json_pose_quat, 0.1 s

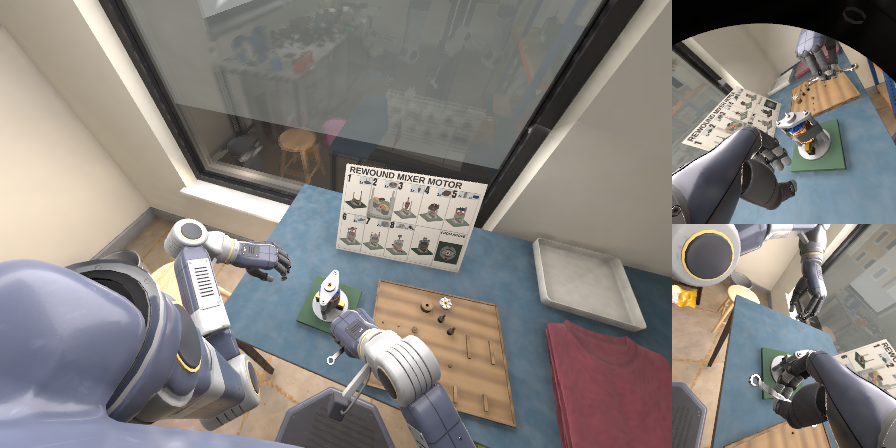R 254 55 160, 3 -4 -100, 53 85 -2, 5, tips 14 36 124, 24 56 124, 6 57 125, -10 43 56, -22 42 51. L 350 286 154, 10 -18 -98, -46 87 -21, 19, tips 15 -30 125, 21 -64 125, 4 -65 126, -12 -65 122, -28 -67 109. Base. Camera 104 27 765, 60 22 -77, 34 -94 0
{"right": {"position": [0.254, 0.055, 0.160], "rotation": [0.020, 0.277, 0.960, -0.016], "gripper": 0.005, "thumb": [0.014, 0.036, 0.124], "index": [0.024, 0.056, 0.124], "middle": [0.006, 0.057, 0.125], "ring": [-0.010, 0.043, 0.056], "little": [-0.022, 0.042, 0.051]}, "left": {"position": [0.350, 0.286, 0.154], "rotation": [0.027, -0.239, 0.965, -0.100], "gripper": 0.019, "thumb": [0.015, -0.030, 0.125], "index": [0.021, -0.064, 0.125], "middle": [0.004, -0.065, 0.126], "ring": [-0.012, -0.065, 0.122], "little": [-0.028, -0.067, 0.109]}, "base": [0.000, 0.000, 0.000]}

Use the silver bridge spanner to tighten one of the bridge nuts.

{"right": {"position": [0.257, 0.015, 0.151], "rotation": [0.020, 0.333, 0.942, -0.020], "gripper": 0.000, "thumb": [0.018, 0.065, 0.111], "index": [0.021, 0.044, 0.120], "middle": [0.005, 0.044, 0.119], "little": [-0.021, 0.042, 0.051]}, "left": {"rotation": [0.027, -0.239, 0.965, -0.099], "middle": [0.004, -0.064, 0.126], "ring": [-0.012, -0.066, 0.122], "little": [-0.027, -0.067, 0.109]}}
